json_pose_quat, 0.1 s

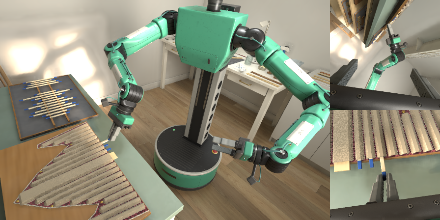R 743 -40 54, 49 -10 -87, -20 -98 0, 7. L 565 337 127, 26 -96 -8, 57 8 82, 110. Base. Camera 1116 455 628, -69 -45 -57, -59 80 8
{"right": {"position": [0.743, -0.040, 0.054], "rotation": [0.026, 0.961, -0.099, 0.255], "gripper": 0.007}, "left": {"position": [0.565, 0.337, 0.127], "rotation": [0.668, 0.668, 0.308, -0.115], "gripper": 0.110}, "base": [0.000, 0.000, 0.000]}

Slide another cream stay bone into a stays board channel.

{"right": {"position": [0.768, -0.046, 0.051], "rotation": [0.025, 0.961, -0.099, 0.258], "gripper": 0.000}, "left": {"position": [0.566, 0.337, 0.127]}}
